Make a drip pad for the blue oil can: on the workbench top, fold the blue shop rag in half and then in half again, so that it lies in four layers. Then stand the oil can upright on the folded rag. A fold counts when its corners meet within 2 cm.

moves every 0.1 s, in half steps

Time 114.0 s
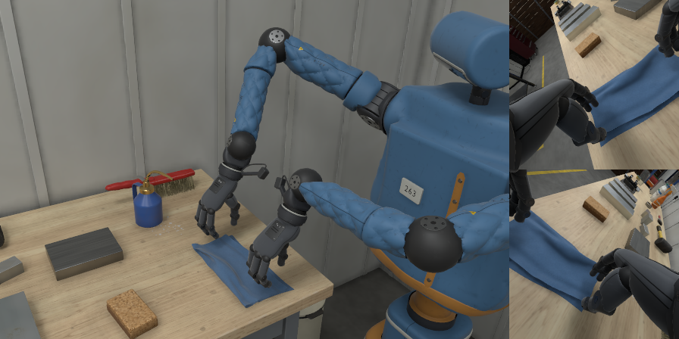C526 R488668503516598512421520442045t517516624i526577625m506578624r485578621e518563566 L517668463514598514579480558044t517483623i526423625m506422625r485422621e580609409

R530520503500500502500e496516508 L517518523
R520512501e496506498 L512512512
Re496502494 L506504506500500500500
L504498502
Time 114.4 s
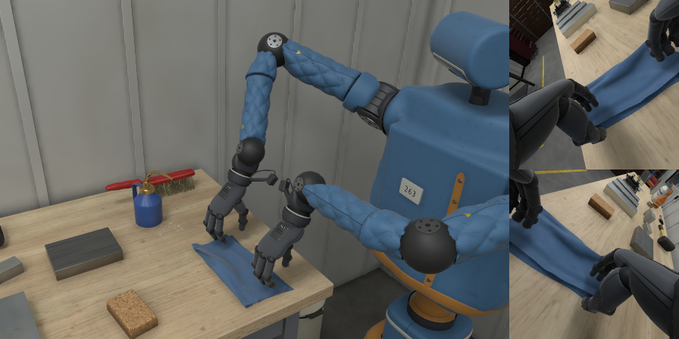C526 R492672504516598512421519442045t517516624i526577625m506578624r485578621e518566568 L519671467514598514579480558044t517483623i526423625m506422625r485422621e580611412

hold
hold
R504506498 L502508498498500498500e502514506
R504516498 L502520496e504524508
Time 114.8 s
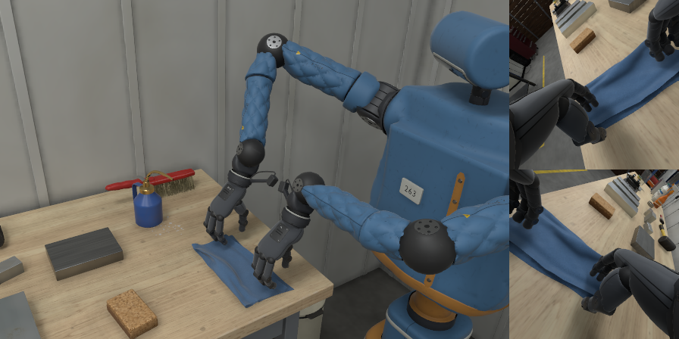C526 R492673504516598512421520442045t517516624i526577625m506578624r485578621e518566567 L519673467515598513579480558044t517483623i526423625m506422625r485422621e580612412

R502518500 L504520498e506524506
R502514500 L502514498e506520504
R504508500 L504510500e504514504
R504504500 L504506500
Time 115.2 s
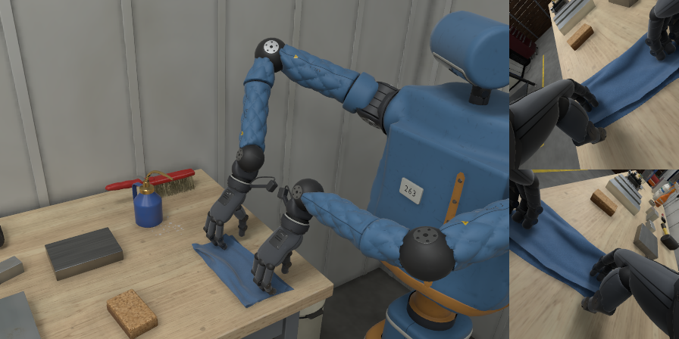C526 R492676504516598512421520442045t517516624i526577625m506578624r485578621e516569567 L519676467515598513579480558044t517483623i526423625m506423625r485422621e581617413

hold
hold
R504500500500500498500
hold
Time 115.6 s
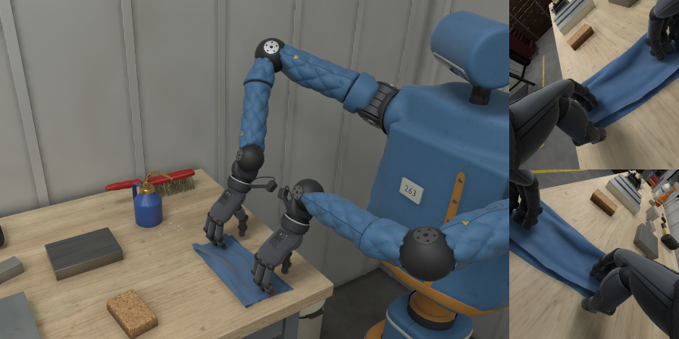C526 R492676504516598511421520442045t517516624i526577624m506578624r485578621e516570567 L519677467515598513579480558044t517483623i526423624m506423625r485422621e581617413

R506498500 L504500502502500500500
R508498502 L508500504
R510498504 L512500504
R512498506 L512498504
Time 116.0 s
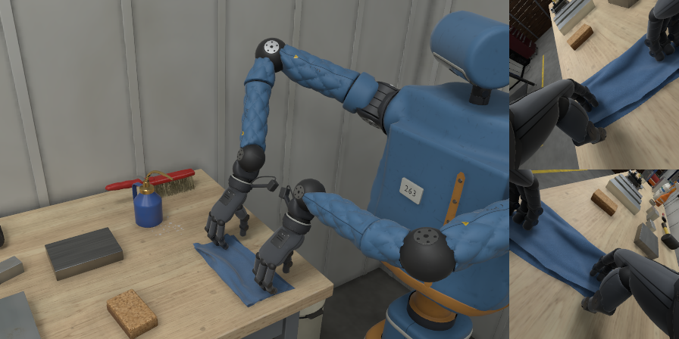C526 R493676504516598511421520442045t517516624i526578625m506578624r485578621e517570568 L520677468515598513579480558044t517483623i526423624m506423624r485422621e581617413

R512498508 L512498506
R512498506 L512498506
R510498504 L512498506
R510498504 L510500504
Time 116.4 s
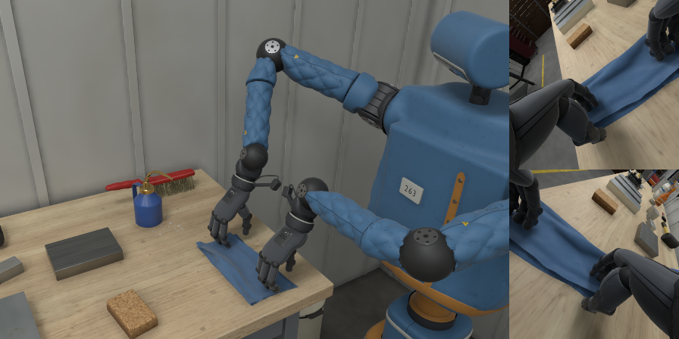C526 R495676506516598511421520442045t517516624i526578625m506578624r485578621e517570570 L522676469515598513579480558044t517483623i526423625m506423625r485422621e581617413

hold
L506498500i500499501
hold
hold
hold
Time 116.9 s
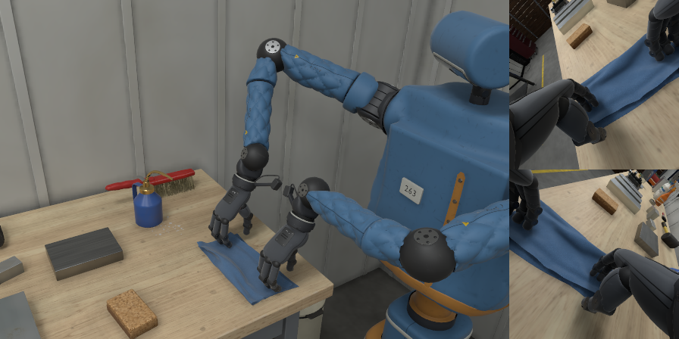C526 R495676506516598511421520442045t517516624i526578625m506578624r485578621e518570570 L523676469515598513579480558044t517483623i526422625m506422625r485422621e581617413

R504500500498498502500t500503500i500497500m500498500r500497500 L500502498498500504500t500498500i500503500m500503500r500503500
R502502498496498508500t500505500i500498500m500499500r501494500 L498504498496500506500t500496500i500504499m500501500r501507500
R502504498494500510500t500508499i500497500m500498500 L498504498492500510500t500498500i500503499m500502500r500502500e500508506
R502502498492500512500t500504500i500496500m500496500 L500504498492500512500t500496500i500505500m500505500r500504500
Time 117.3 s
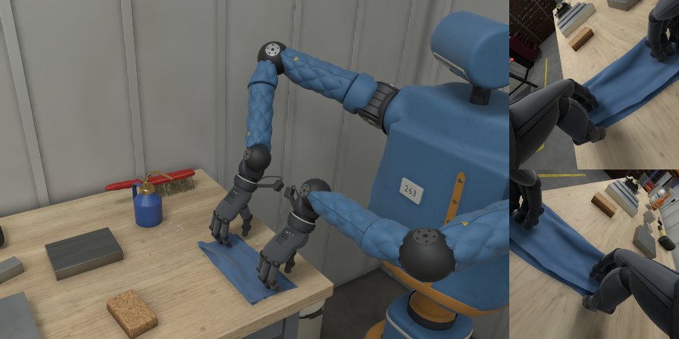C526 R495677505512599508421514441038t517521623i526574624m506576624r485573621e518574574 L522677469510599510580486559038t517481623i526426624m506425624r485427621e581618413

R502504500490500514500t500503500i500496500m500496500r500497500 L502502498492500514500t500496500e502512506
R502504500490500514500m500496500r500498500 L502502498490500514500m500503500e506518508
R504502500492500512500t500502500i500499500m500500501r500496500 L502502500490500512500m500501500r501506500e506520510
R504502500492500510500t500506499i500498500m500499500e506520512 L504502500492500510500t500494499i500504499m500502500r501506500
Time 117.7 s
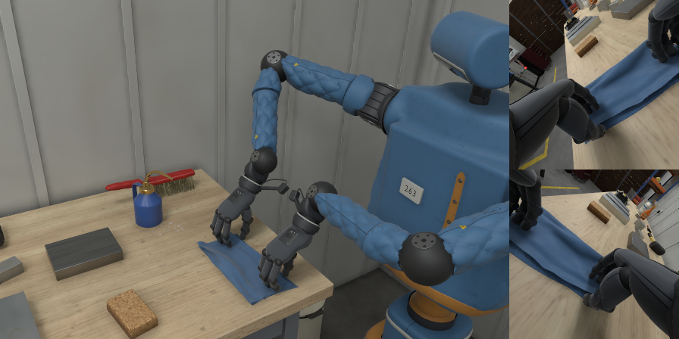C526 R495678505502600501420502440031t517524623i526570624m506571624r485570621e521581581 L521678469500600502581498559031t517477623i526430625m506430624r485430621e582621415

R504500500496500506500t499500500i500501500m500501500r500499500 L504500500496500506500t500501500i500501500m500500501r500501500
Rt500503500i500499500m500499500r500497500 Lt500500501i500499500r500497500
Rt501506499i500496500m500497500 Lt500502501
Rt501507499
